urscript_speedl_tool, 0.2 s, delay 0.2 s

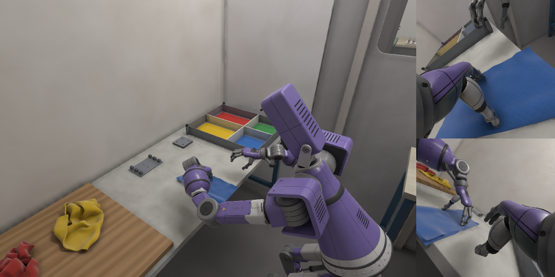R 146 870 1142, -59 80 13, -78 -61 17, 66, tips 15 7 124, 21 87 125, 4 87 125, -13 88 121. L -33 946 1072, 0 100 2, -49 2 -87, 96, tips 15 12 123, 21 -104 125, 4 -107 125, -13 -107 122. Base. Camera 1760, -1 52 85, 100 2 0

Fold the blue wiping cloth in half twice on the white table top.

speedl(in_tool([0.000, 0.000, 0.000, 0.00, 0.00, 0.00]), a=5) # right
rq_move(80) # right
set_thumb([0.000, 0.000, 0.000]) # right
set_index([0.000, 0.000, 0.000]) # right
set_middle([0.000, 0.000, 0.000]) # right
set_ring([0.000, 0.000, 0.000]) # right
speedl(in_tool([0.020, 0.005, -0.001, -0.02, -0.01, 0.03]), a=5) # left
rq_move(1) # left
set_thumb([0.000, 0.000, 0.000]) # left
set_index([0.000, 0.000, 0.000]) # left
set_middle([0.000, 0.000, 0.000]) # left
set_ring([0.000, 0.000, 0.000]) # left
set_base([0.000, 0.000, 0.00])
